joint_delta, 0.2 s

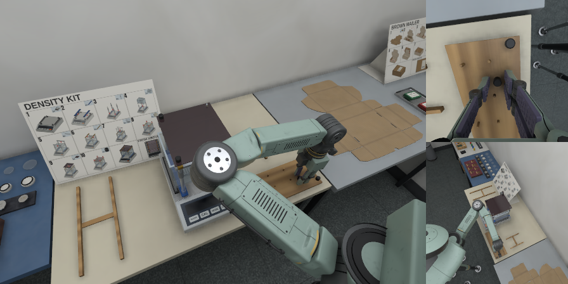R joints -6 106 84 133 74 83 4, 382 -307 851, 0 0 -100, -75 66 0, 26. Torso joints 606. Base. Camera 425 235 1542, 34 -55 -76, -84 -54 1

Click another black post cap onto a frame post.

R500500500500500500500474 B500500500
